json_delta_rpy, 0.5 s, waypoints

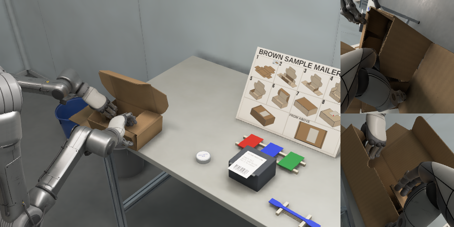R 524 -122 876, 61 5 -79, 60 63 49, 64, tips 13 14 134, 24 96 136, 7 92 135, -11 94 131. L 609 104 821, 54 1 -84, 1 100 1, 0, tips 17 -44 134, 22 -57 135, 6 -56 134, -11 -55 131. Base. Camera -249 -1177 1846, 56 60 -57, 69 -72 -8

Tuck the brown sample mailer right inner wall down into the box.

{"right": {"position": {"x": 4.6, "y": 15.5, "z": -2.9}, "rotation": {"roll": 7.6, "pitch": -5.7, "yaw": -2.8}, "grip": 0.53, "thumb": {"thumb_x": -0.6, "thumb_y": -0.9, "thumb_z": 0.2}, "index": {"index_x": 0.9, "index_y": -12.1, "index_z": -0.5}, "middle": {"middle_x": 0.0, "middle_y": -7.5, "middle_z": 0.3}, "ring": {"ring_x": 0.0, "ring_y": -9.3, "ring_z": 0.0}}, "left": {"position": {"x": -0.3, "y": 2.4, "z": -9.3}, "rotation": {"roll": 0.4, "pitch": 0.5, "yaw": 0.3}, "thumb": {"thumb_x": 3.8, "thumb_y": -29.9, "thumb_z": -14.2}, "index": {"index_x": -0.2, "index_y": 16.7, "index_z": -7.3}, "middle": {"middle_x": -0.6, "middle_y": 7.3, "middle_z": -3.9}, "ring": {"ring_x": 0.1, "ring_y": 2.3, "ring_z": -0.4}}, "base": {"forward": 0.3, "left": -0.1, "turn_left": 0.0}}
